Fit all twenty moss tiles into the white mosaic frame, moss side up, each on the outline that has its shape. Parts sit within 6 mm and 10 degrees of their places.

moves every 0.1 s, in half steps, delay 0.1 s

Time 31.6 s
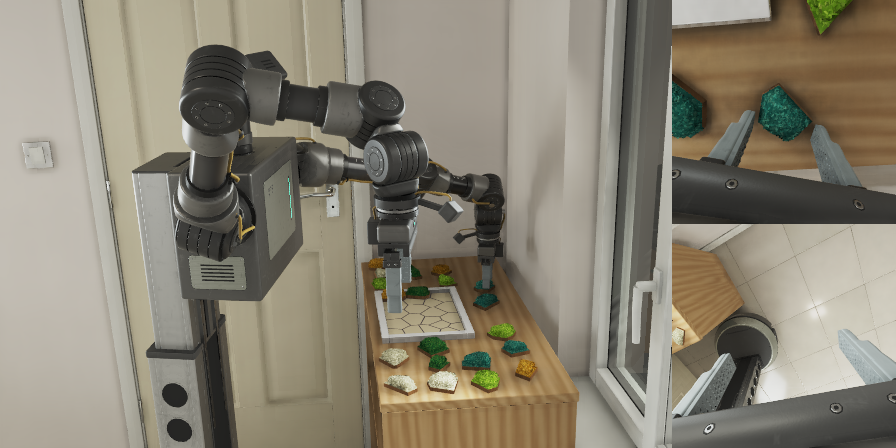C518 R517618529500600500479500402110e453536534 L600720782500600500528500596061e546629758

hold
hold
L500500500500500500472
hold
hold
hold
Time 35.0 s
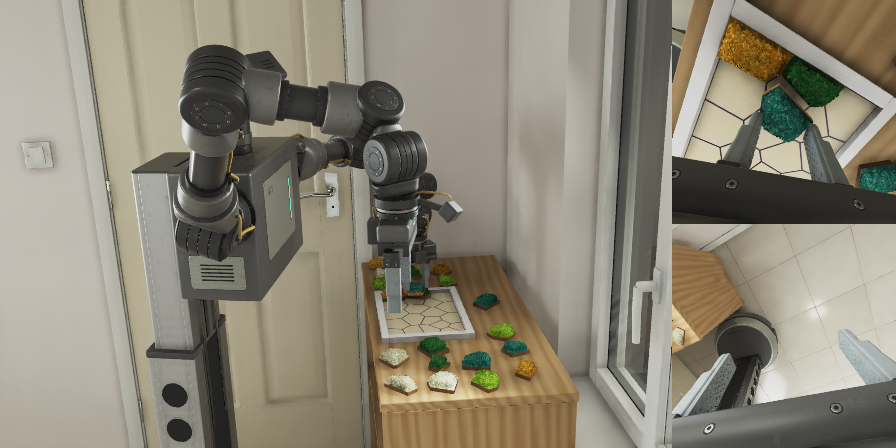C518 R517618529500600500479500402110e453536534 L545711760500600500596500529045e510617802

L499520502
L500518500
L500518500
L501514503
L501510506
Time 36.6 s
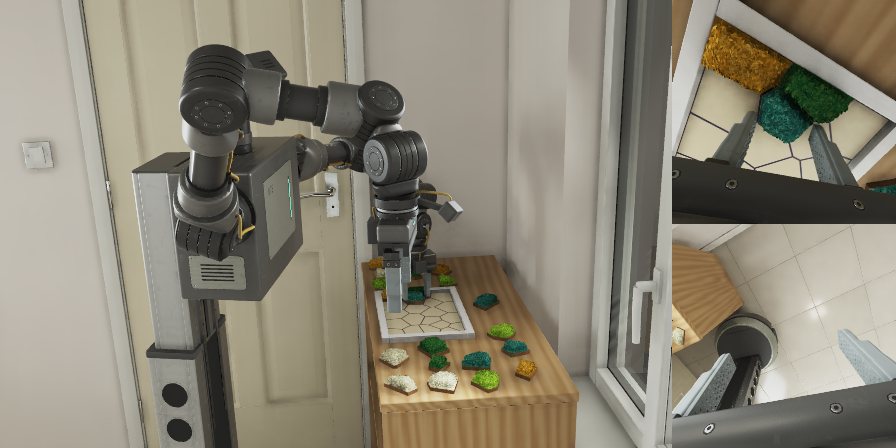C518 R517618529500600500479500402110e453536534 L545718762500600500596500529050e511619801

L500472500
L501468496500504500500
L498464484500512500500
L498466463500526500500
L501478433500544500500
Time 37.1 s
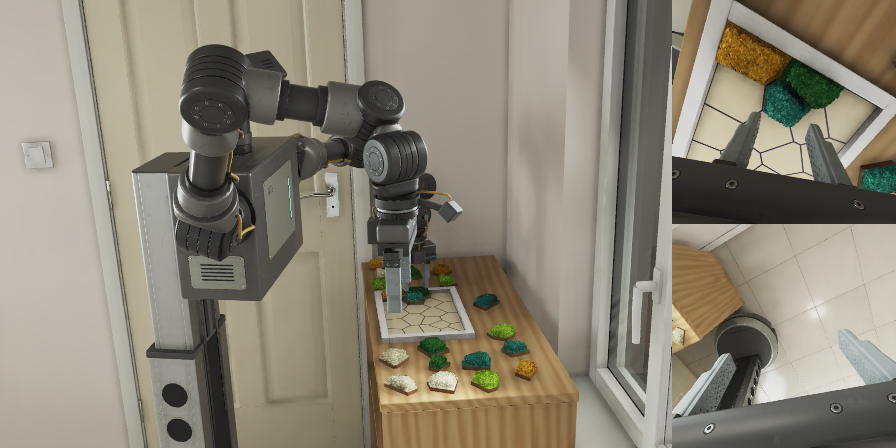C518 R517618529500600500479500402110e453536534 L545710760500600500597500525049e510616802

L504488407500560500500
L505494386500572500500e587496433
L504498381500576500500e598484413
L508500383502578501500e596482405
L504500385500578500500e585490396
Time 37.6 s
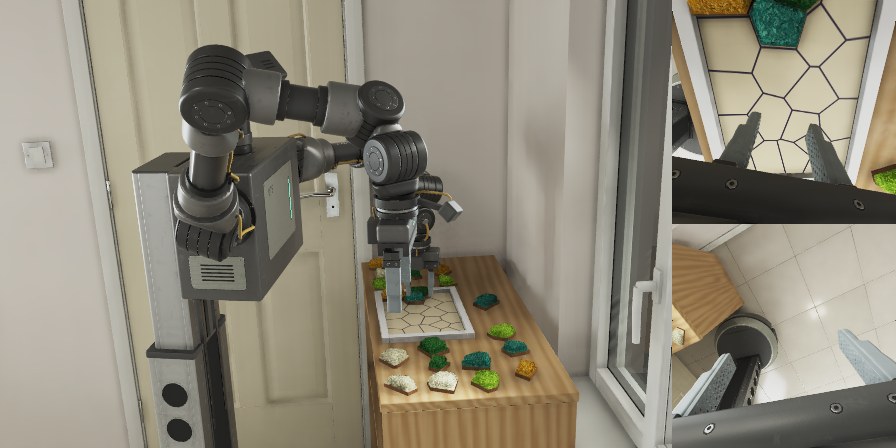C518 R517618529500600500479500402110e453536534 L545707739501600500597499477049e528615788

L501500386500580500500e578488393
L499500389500578500500e567490391
L500502387500578500500e558496390
L501502393500574500500e546504394
L502500403500566500500e535502403
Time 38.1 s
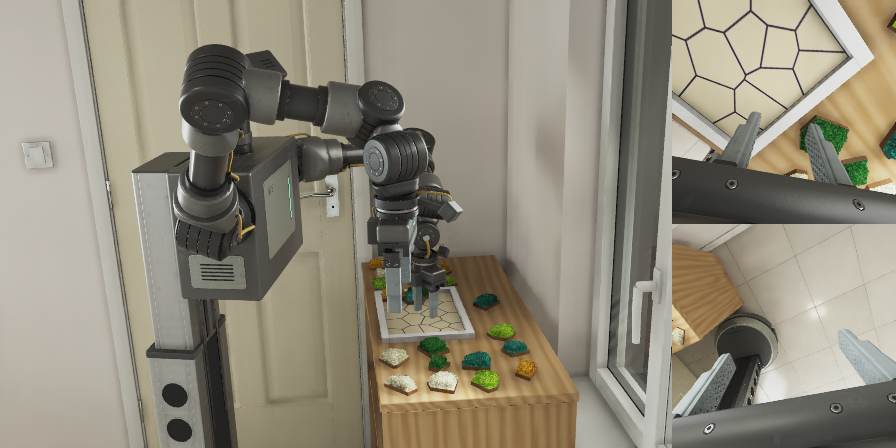C518 R517618529500600500479500402110e453536534 L546708705500600500550500413049e548613759

L502502425500552500500e523500424
L504506450498534499500e512504448
L502508475498518499500
L501504491
hold
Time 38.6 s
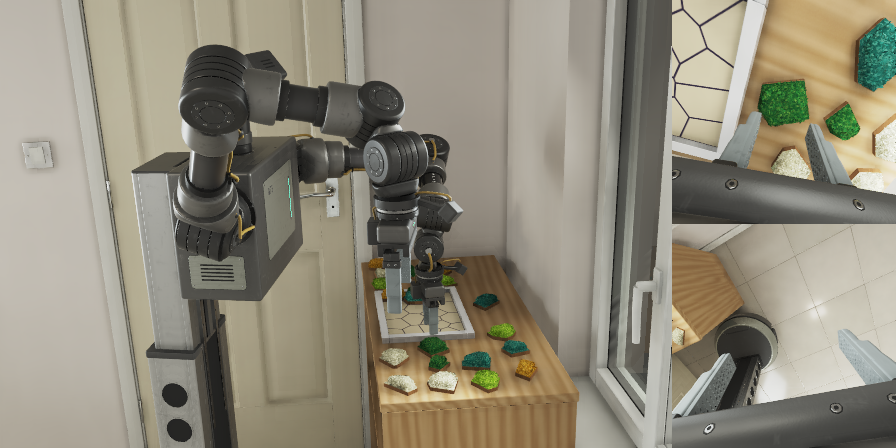C518 R517618529500600500479500402110e453536534 L547709687501600500510500401049e553614741

hold
hold
L500502500500500500529
L500506500
L502514501499498502500
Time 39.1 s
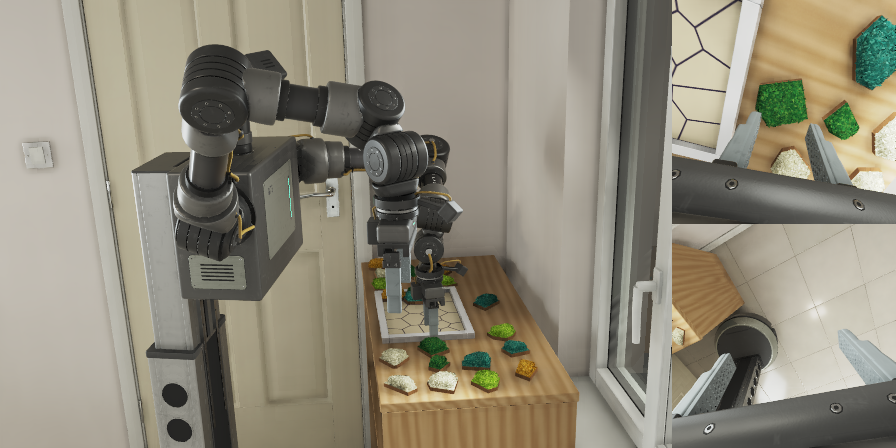C518 R517618529500600500479500402110e453536534 L547709687501600500510500400049e553614741

L503520502
L502526504500498500500
L502530504
L501532503
L499530502
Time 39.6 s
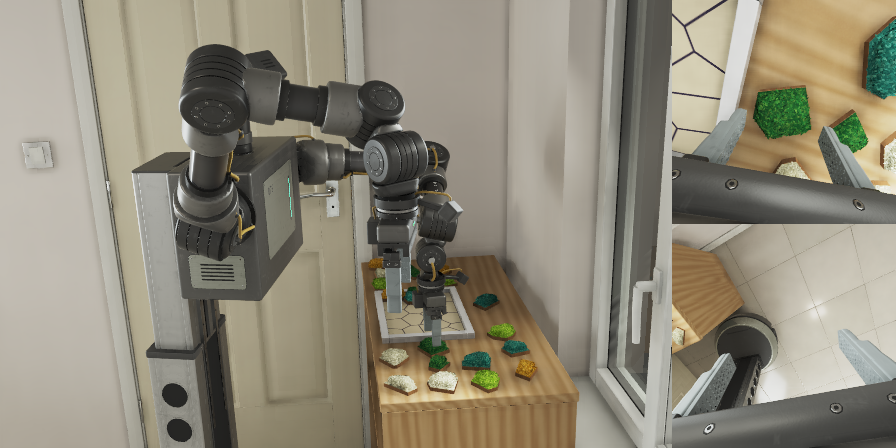C518 R517618529500600500479500402110e453536534 L548716688500600500511500401078e553618742

L498522499
L498514499
L500506500
hold
hold
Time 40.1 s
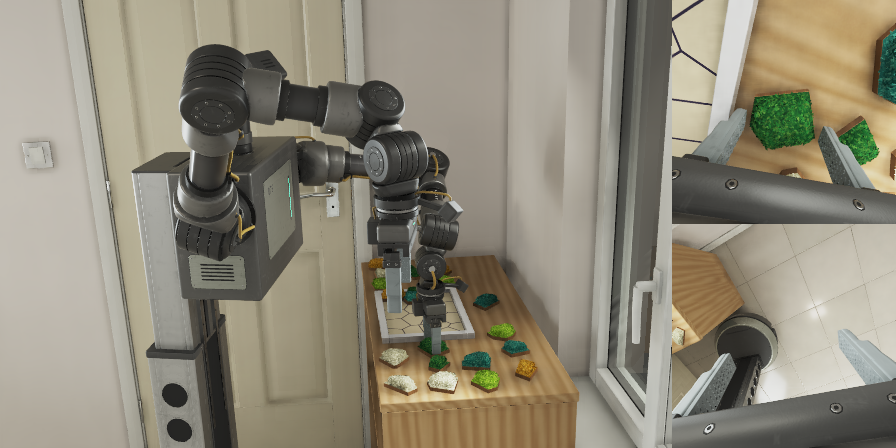C518 R517618529500600500479500402110e453536534 L547720688500600500511500401078e552622741

L500500500500500500472
hold
hold
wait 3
L500498500
L500490500
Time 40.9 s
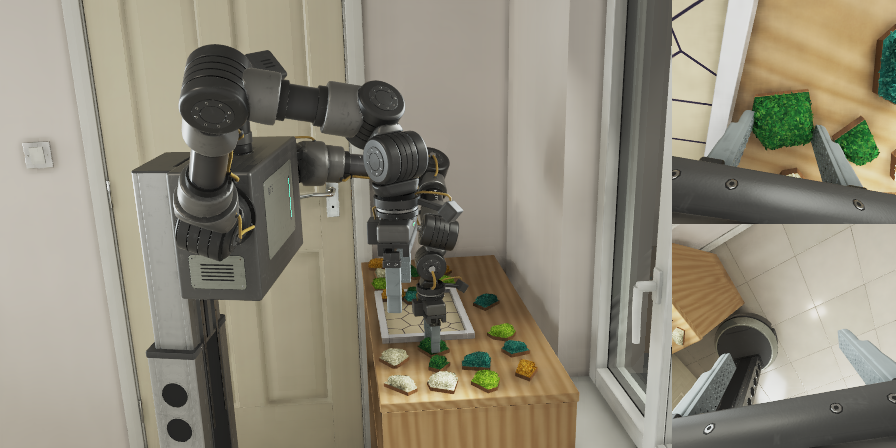C518 R517618529500600500479500402110e453536534 L547720688500600500511500401062e552622741

L500480500
L500472500
L497468501
L493464510502510501500
L492462523502522501500
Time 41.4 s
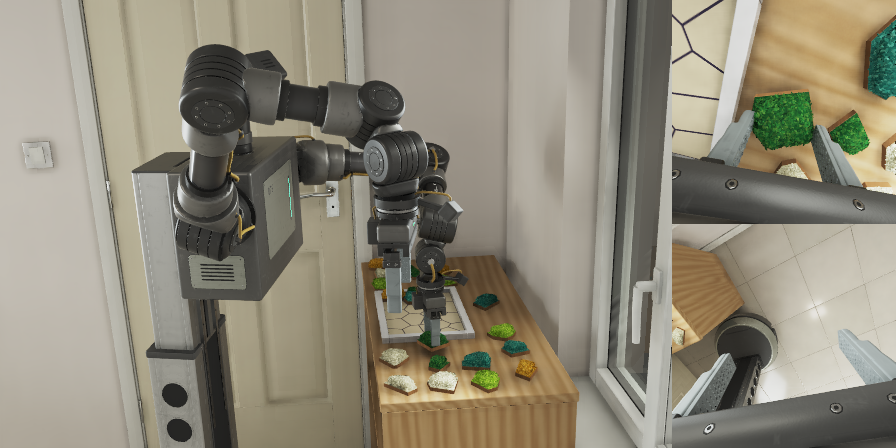C518 R517618529500600500479500402110e453536534 L547716688500600500511500401062e553618742

L488468547500542500500e491468547
L483476573500562500500e482466567
L477488593500578500500e469480590
L474496605500588500500e457492606
L473500609502592501500e449494610
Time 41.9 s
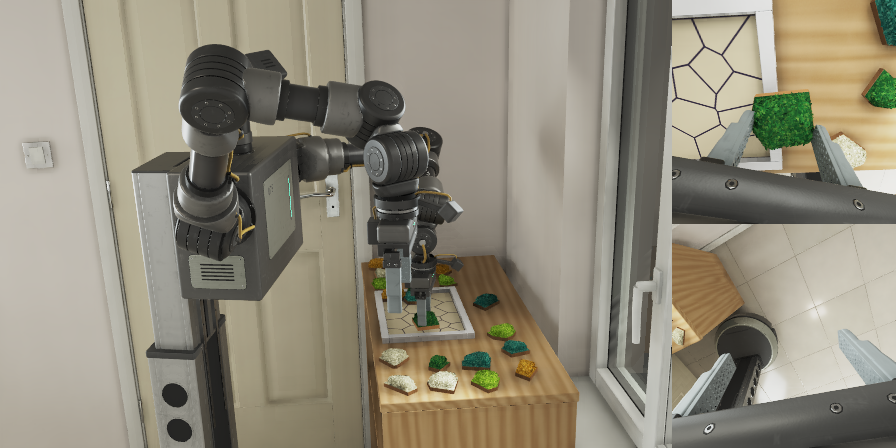C518 R517618529500600500479500402110e453536534 L544707700501600500474500403062e549611756

L474502612502594501500e437494610
L475504608502592501500e430498607
L473504607500592500500e417498604
L472500611500594500500e405494600
Re499500502 L472496611500594500500e398494593
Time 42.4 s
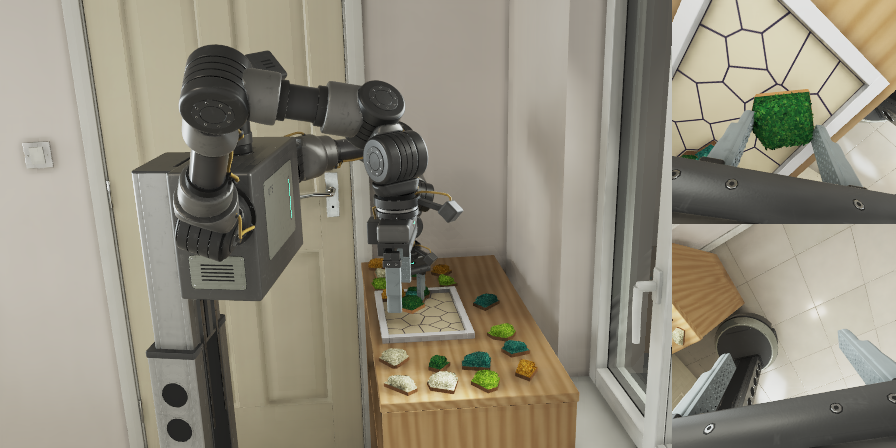C518 R517618529500600500479500402110e453536534 L537708732500600500407500464062e531610785

L475500601502586501500
L480506585502572501500
L486516561502552501500
L491522535500532500500
L495516516501516498500
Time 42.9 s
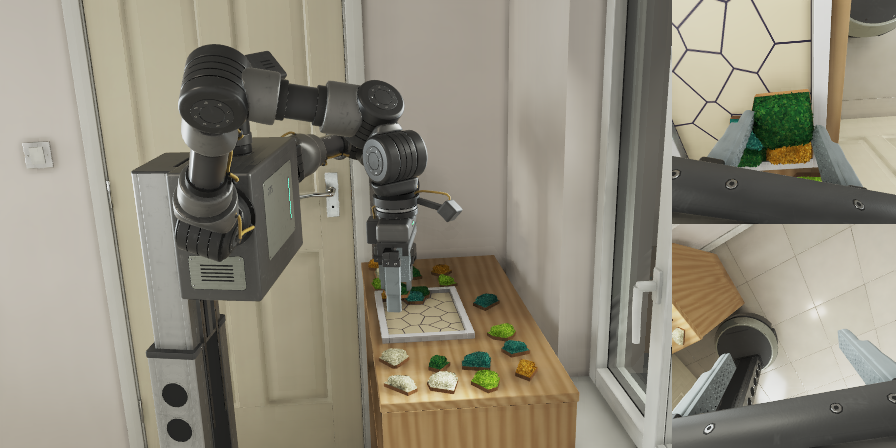C518 R517618529500600500479500402110e453536535 L531709755500600500404500529062e508610804

L497506505
hold
L500500500
hold
L499506497499502502500
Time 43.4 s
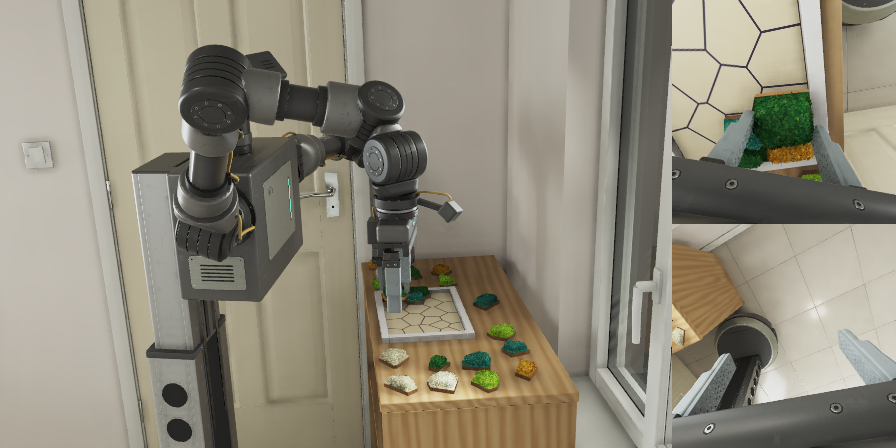C518 R517618529500600500479500402110e453536535 L530711758501600500408500539062e506611805

L499512494
L498516496
L497518498
L497516501
L500510500
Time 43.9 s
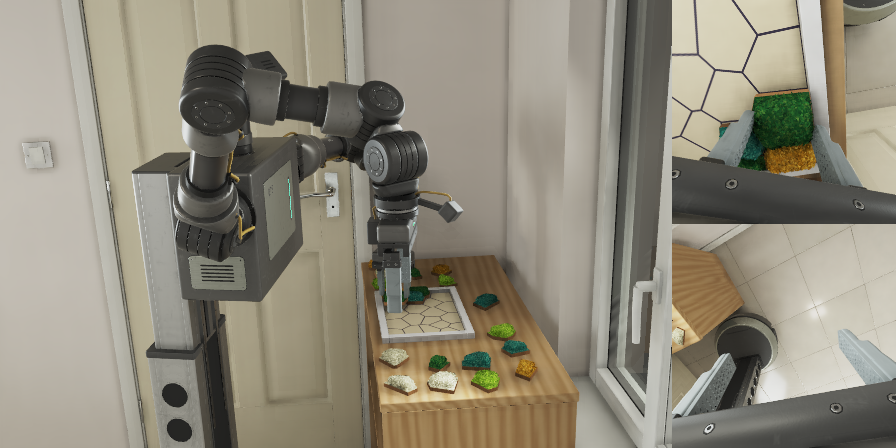C518 R517618529500600500479500402110e453536535 L529715757500600500408500540062e508612804

L500506500
L497506501
hold
L500500500
hold
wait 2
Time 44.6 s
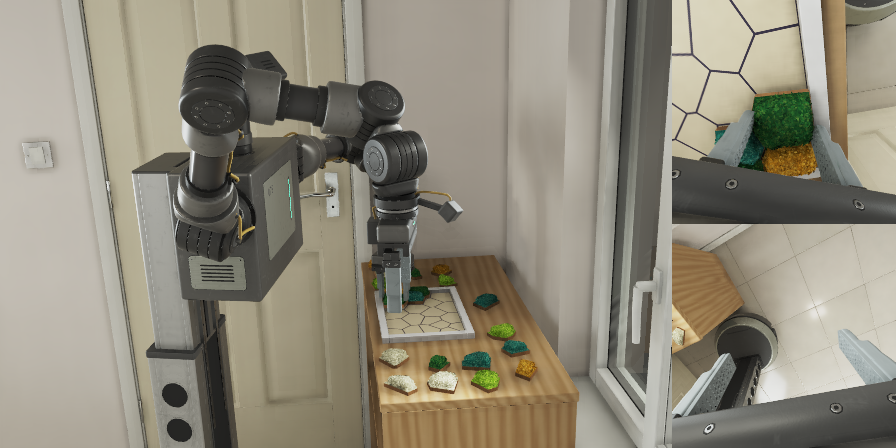C518 R517618529500600500479500402110e453536535 L529717757500600500408500540062e508613804

L499504504
L496508509
L497510508
L498510503
hold
hold
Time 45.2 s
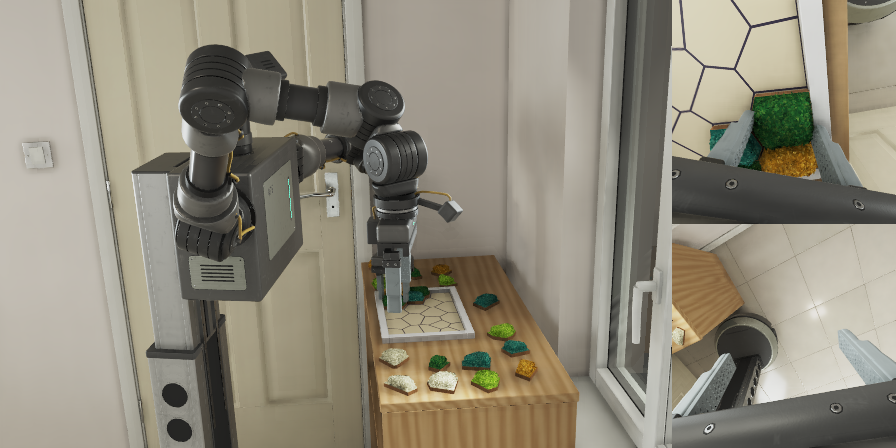C518 R517618529500600500479500402110e453536535 L529718759500600500408500539062e507614804

L498502499500500500515
L498502499500500500508
hold
hold
L500498500
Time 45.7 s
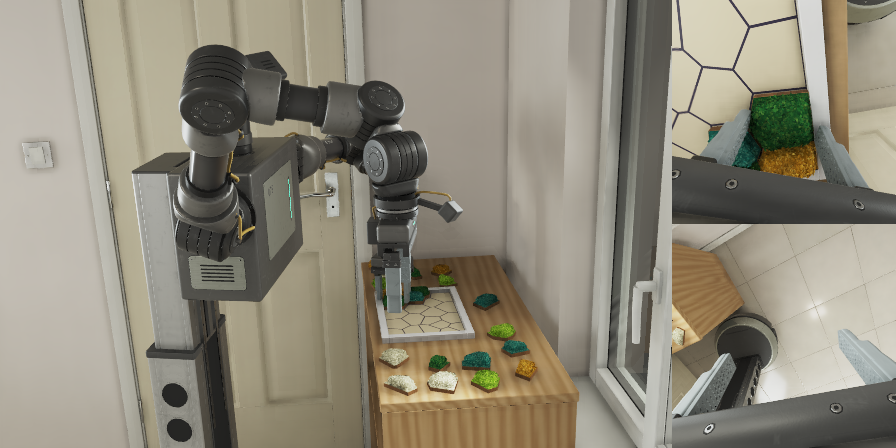C518 R517618529500600500479500402110e453536535 L529719759500600500408500539070e507614804

L500490500
L500482500
L501474503
L502468501
L505464489500494500500
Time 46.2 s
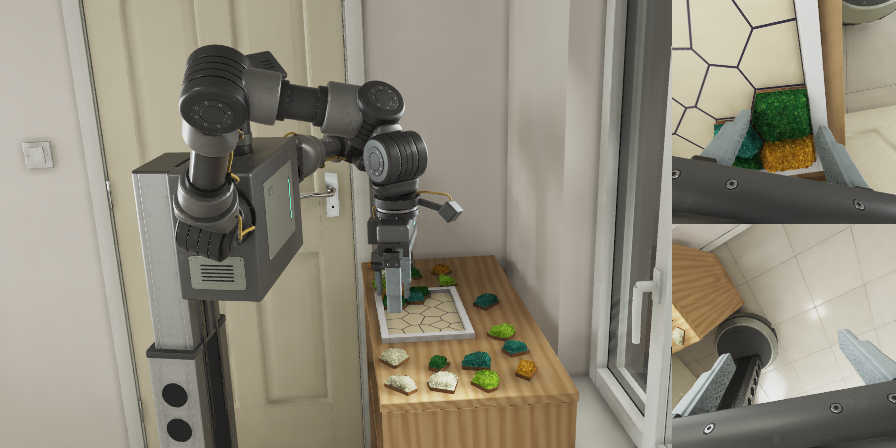C518 R517618529500600500479500402110e453536535 L529715759500600500408500539070e506613805

L509464472500486500500
L521472447500470500500e556482470
L529482423500458500500e585484443
L539488401502446501500e606492423
L543492387502438501500e611500403
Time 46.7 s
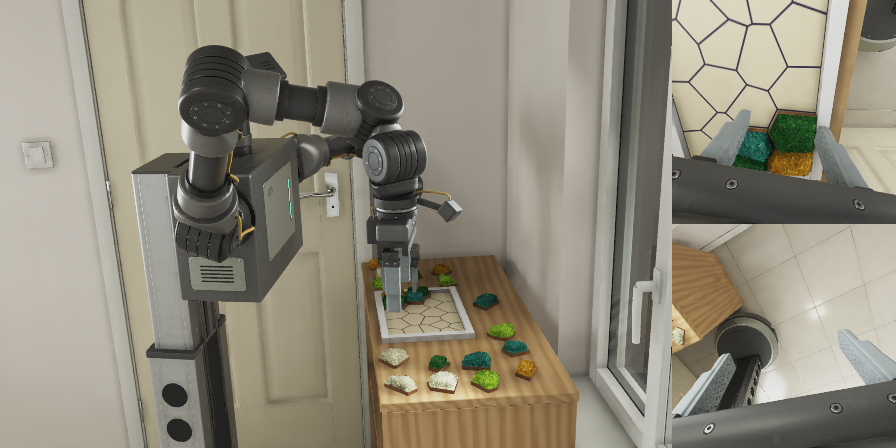C518 R517618529500600500479500402110e453536535 L534707746500600500401500516070e516609799

L545500377500436500500e609500392
L543504380500436500500e593508389
L543502380498434499500e578506389
L543502380498434499500e568504382
L548500380500436500500
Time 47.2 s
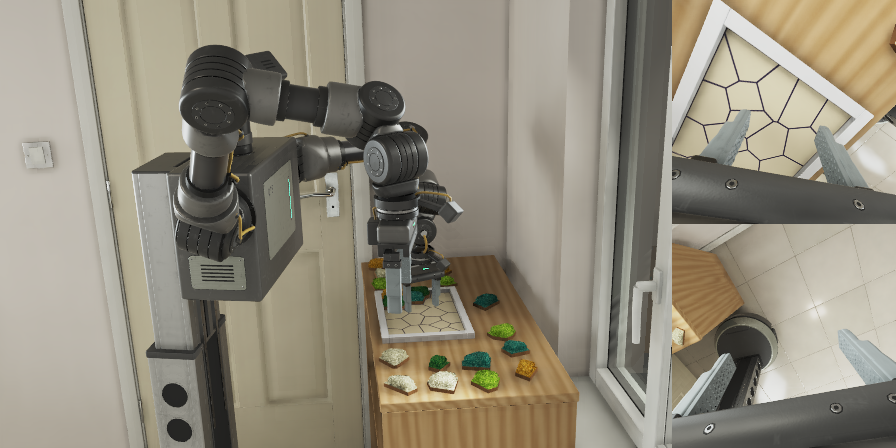C518 R517618529500600500479500402110e453536535 L546707714500600500410500457070e542610770

L551498378500436500500
L550498377498436499500
L545498377498436499500
L546498375498434499500
L546498375501436498500
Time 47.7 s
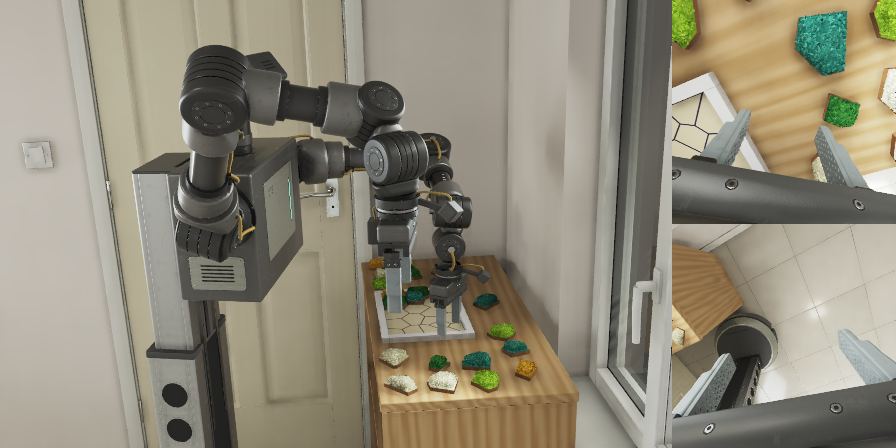C518 R517618529500600500479500402110e453536535 L557707684499600500445500417070e554612739

L549500372501436498500
L548502376500436500500e493500369
L540502388498442499500e487494379
L532500404499450497500e481500391
L521504435499464497500
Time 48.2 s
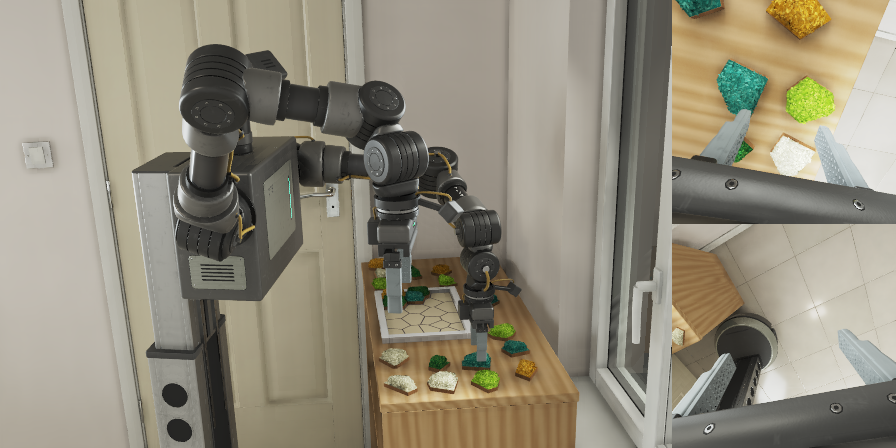C518 R517618529500600500479500402110e453536534 L569707651499600500500500400070e554614704

L514508464499480497500
L509508487499492497500
hold
L502500501500500500500
hold
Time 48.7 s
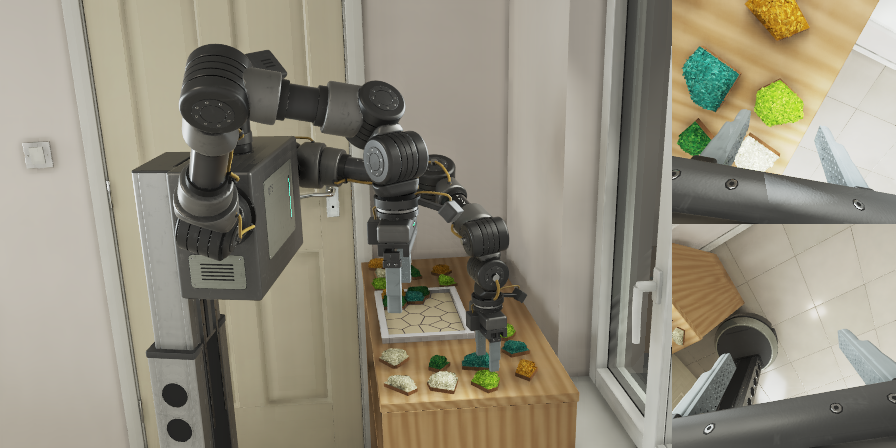C518 R517618529500600500479500402110e453536534 L573709641500600500518500402070e551616693

hold
L499508502500500500503
L498518503
L497528505
L497534505500498500500
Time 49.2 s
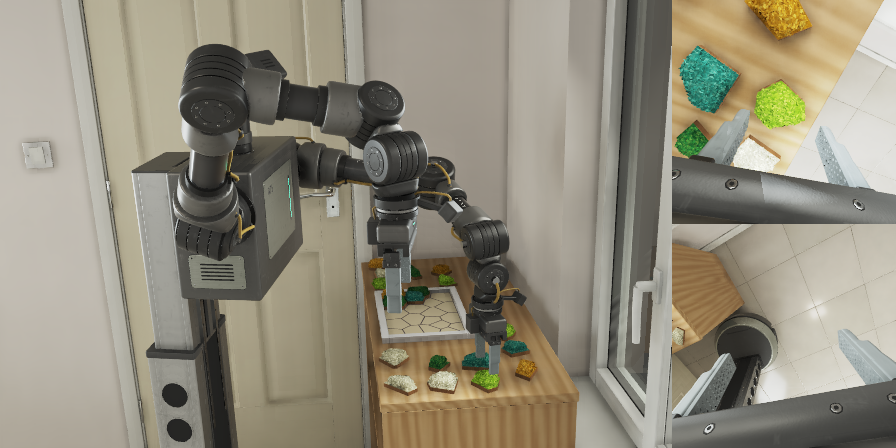C518 R517618529500600500479500402110e453536534 L572711642500600500518500402073e551617692

L496534502
L498530499
L498524499
L500518500
hold
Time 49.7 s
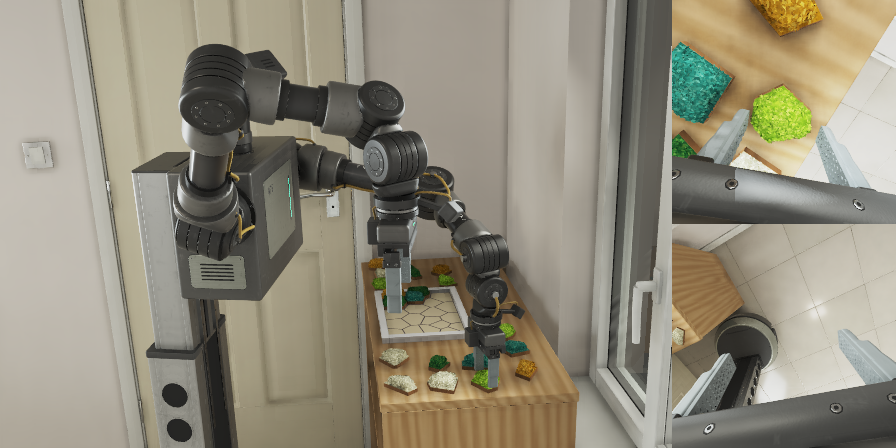C518 R517618529500600500479500402110e453536534 L572719642500600500519500402073e549623691

hold
hold
L500500500500500500472
hold
hold
hold
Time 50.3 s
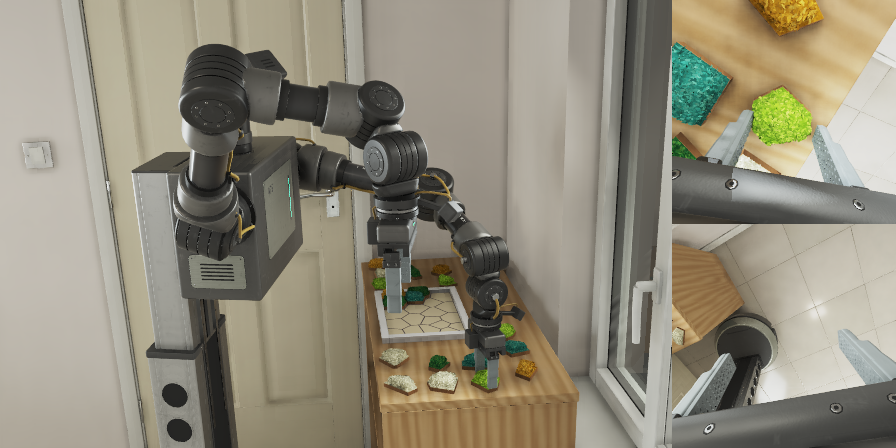C518 R517618529500600500479500402110e453536534 L572720642500600500519500402058e549624691

hold
hold
L499494502
L501486503
L501478503
L499470502
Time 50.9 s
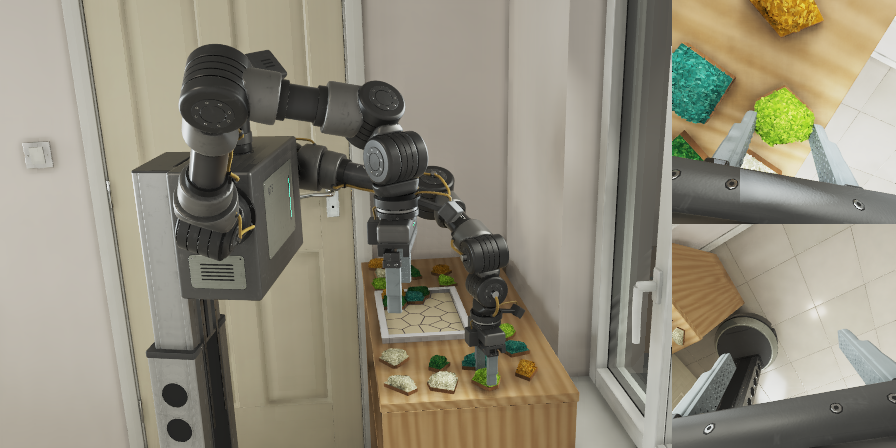C518 R517618529500600500479500402110e453536534 L572718642500600500519500402057e549623692

L497462508498496499500
L494458520500490500500
L489462546500480500500e519462555
L483472573500466500500e520464583
L476482599499454502500
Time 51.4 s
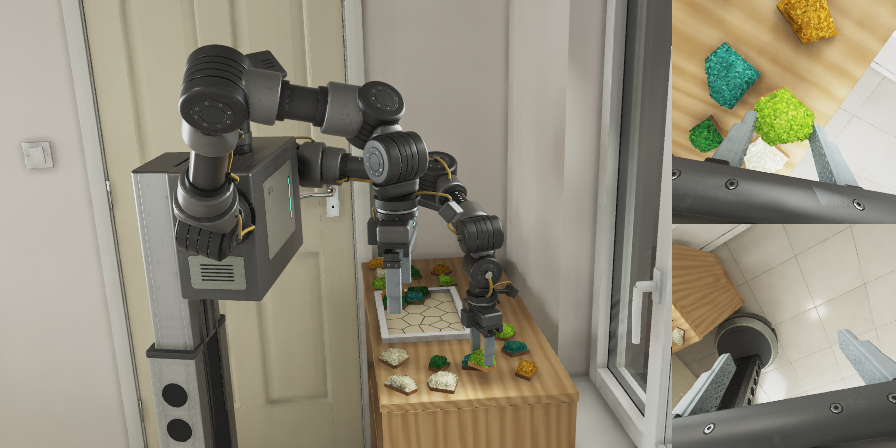C518 R517618529500600500479500402110e453536534 L571709647501600500527500404057e553616700

L471494613501444503500
L473500621501440503500e504492618
L472500626500438500500e496484622
L474496624500438500500
L470498626501438503500
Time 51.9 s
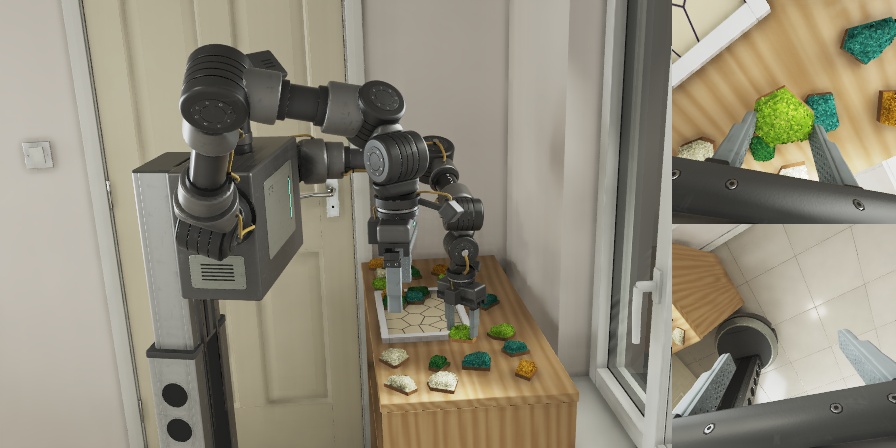C518 R517618529500600500479500402110e453536534 L563707680501600500574499433057e555612731

L470500626501438503500
L470504626500438500500
L470502622500440500500e451498614
L467500619501440503500e442494613
L466500621502438501500e434498607
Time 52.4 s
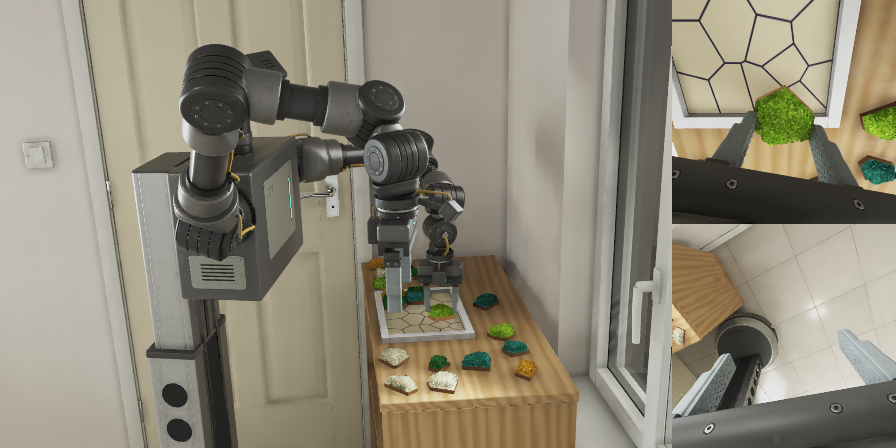C518 R517618529500600500479500402110e453536534 L556707710501600499598499478057e545613764

L466502624500438500500e422498607
L468502618500442500500
L470502612500448500500
L476508587500460500500
L484520557502474501500
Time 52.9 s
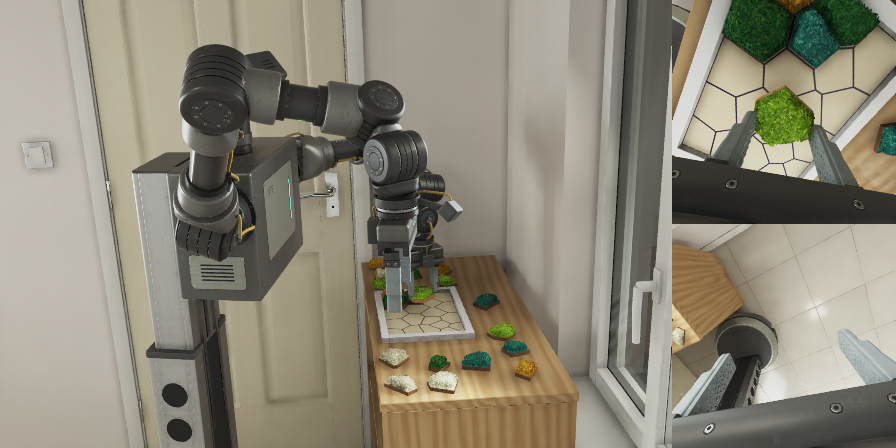C518 R517618529500600500479500402110e453536535 L547707744501600500593499536057e525612791

L493522529502486501500
L500512512
L501502503500498500500
hold
hold
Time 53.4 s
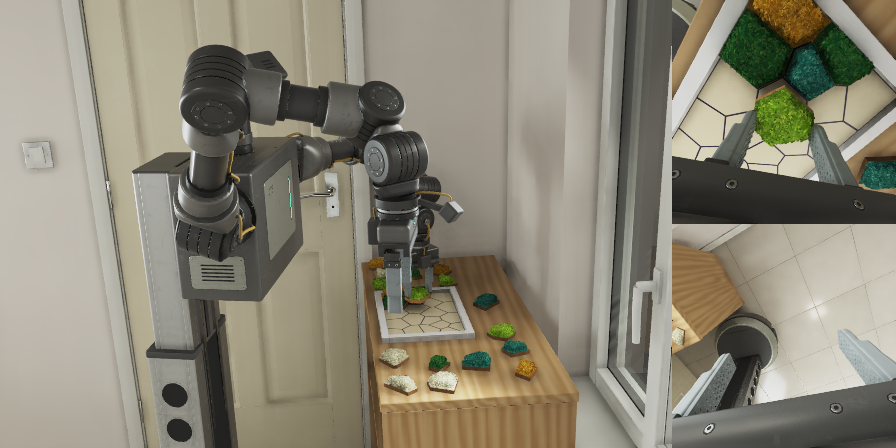C518 R517618529500600500479500402110e453536534 L546711750500600500589500545057e519614796

L498506499
L499514497
L498518499
L500520500
L497520501
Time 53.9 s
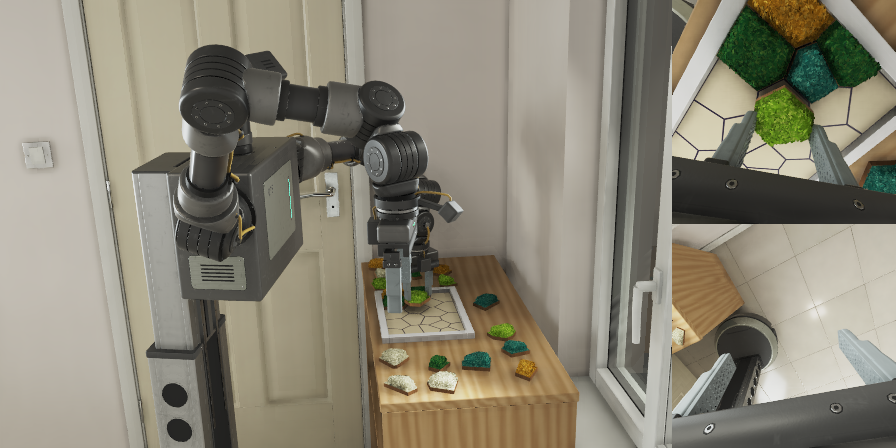C518 R517618529500600500479500402110e453536534 L545714749500600500590500545057e519615796

L497518501
L496514502
L497510505
L498508503
L499506502
